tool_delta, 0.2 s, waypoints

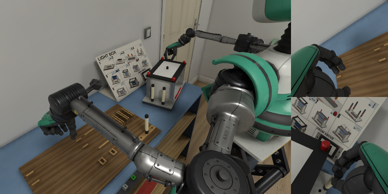R 165 508 1098, -14 96 -25, -90 -2 43, 8, tips 15 36 124, 24 57 125, 6 60 125, -10 43 56, -22 42 51. L -257 422 363, 0 100 1, 87 1 -50, 32, tips 15 -23 125, 24 -70 125, 7 -71 125, -10 -40 66, -21 -39 59. Base. Camera 1554, 0 60 80, 100 1 0

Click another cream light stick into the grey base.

R507499506500500500492t502520492i498492497m500489495r500500500l501499500 L500500500500500500501t500500500i500500500m500500500r500500500l500500500 B500500500
